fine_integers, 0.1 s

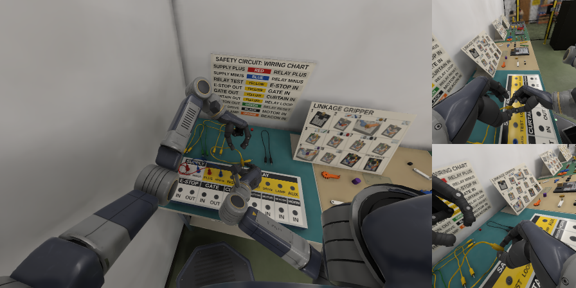R 412 -192 144, 83 4 -55, 5 -100 0, 2, tips 15 34 124, 16 57 126, 7 45 63, -10 42 56, -22 42 51. L 438 -162 251, -47 -2 -88, -4 100 1, 24, tips 15 -27 124, 24 -67 125, 7 -67 126, -10 -40 66, -22 -39 59. Base. Head -11 52. Camera 108 -16 707, 61 -12 -78, -19 -98 0
41231,-19199,14395,-27466,-599,-14717,201,1502,3384,12407,1600,5663,12555,659,4506,6283,-970,4208,5617,-2206,4203,5080,43800,-16166,25107,613,-26498,64,2430,1508,-2730,12423,2360,-6657,12545,661,-6663,12556,-964,-4032,6595,-2152,-3903,5943,0,0,0,-1920,8990

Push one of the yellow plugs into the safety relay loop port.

41228,-19209,14395,-27462,-598,-14720,26,1609,4179,12200,1784,4806,12279,653,4447,6333,-978,4223,5609,-2177,4206,5068,43805,-16163,25105,613,-26496,63,2456,1500,-2742,12422,2361,-6651,12547,651,-6696,12556,-964,-4033,6607,-2126,-3882,5914,6,15,2,-1904,8981
